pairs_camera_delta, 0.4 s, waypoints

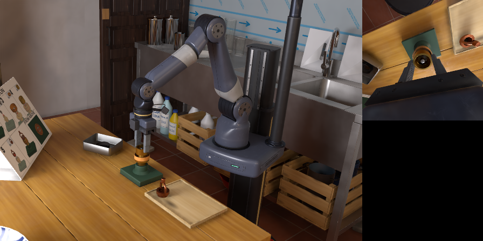R -144 96 1543, -6 93 36, 61 32 -73, 46. Camera 786, 6 -93 -36

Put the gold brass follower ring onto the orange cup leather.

position x=+0 y=+9 z=+3 grip=-9
